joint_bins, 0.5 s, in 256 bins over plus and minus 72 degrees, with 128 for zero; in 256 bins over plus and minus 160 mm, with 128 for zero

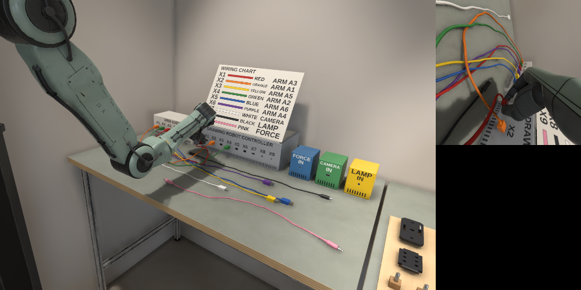R joints -41 24 84 41 -70 -107, 503 544 61, 50 48 -72, -68 74 1, 3, tips 18 41 149, 22 72 151, 8 54 75, -13 51 67. Torso joints 662. Base. Camera 278 -614 493, 24 90 -36, 97 -24 4

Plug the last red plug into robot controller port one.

126 126 130 122 137 139 0 128 128 128 128 128 128 128 128 128 128 128 128 128 128 128 128
